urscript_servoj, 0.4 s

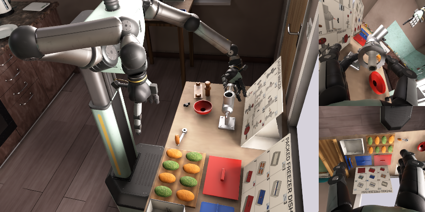R joints 22 130 -3 126 -84 42 29, 310 -454 475, 0 0 -100, 0 100 0, 126, tips 0 -75 145, 23 74 147, 0 74 147, -23 74 147. L joints 51 35 -81 49 -36 75 151, 566 118 143, -3 -100 -1, -77 2 64, 61, tips 0 40 145, 23 -78 145, 0 -38 146, -23 -84 143. Torso joints 837. Base. Camera 613 -1111 1154, -26 69 -67, 96 25 -11
servoj([0.3867, 2.2611, -0.0596, 2.1994, -1.4660, 0.7389, 0.5076]) # right
rq_move(0) # right
set_thumb([0.000, -0.075, 0.145]) # right
set_index([0.023, 0.074, 0.147]) # right
set_middle([0.000, 0.074, 0.147]) # right
set_ring([-0.023, 0.074, 0.147]) # right
servoj([0.8914, 0.6123, -1.4100, 0.8601, -0.6233, 1.3062, 2.6437]) # left
rq_move(132) # left
set_thumb([0.000, 0.040, 0.145]) # left
set_index([0.023, -0.078, 0.145]) # left
set_middle([0.000, -0.038, 0.146]) # left
set_ring([-0.023, -0.084, 0.143]) # left
set_torso([0.837])
set_base([0.000, 0.000, 0.0000])

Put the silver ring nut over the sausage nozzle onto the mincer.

servoj([0.3861, 2.2603, -0.0599, 2.1993, -1.4652, 0.7380, 0.5081]) # right
servoj([0.8743, 0.5944, -1.3711, 0.8899, -0.6386, 1.2482, 2.6376]) # left
rq_move(162) # left
set_thumb([0.000, 0.017, 0.140]) # left
set_index([0.023, -0.079, 0.145]) # left
set_middle([0.000, -0.003, 0.136]) # left
set_ring([-0.023, -0.089, 0.139]) # left
set_base([0.000, 0.000, -0.0004])
